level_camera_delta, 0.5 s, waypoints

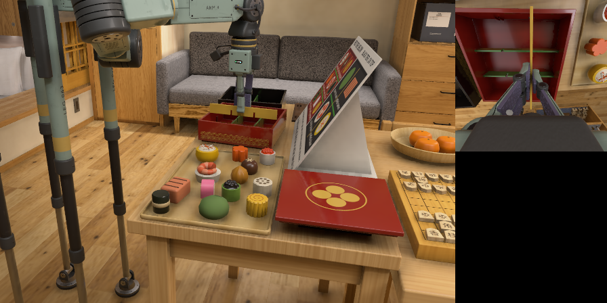R 44 282 1040, 0 100 0, -30 0 -95, 3. Base. Camera 1133, 1 37 93, 100 -2 0

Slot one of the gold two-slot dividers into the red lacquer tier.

R499506500500500500497 B500500500
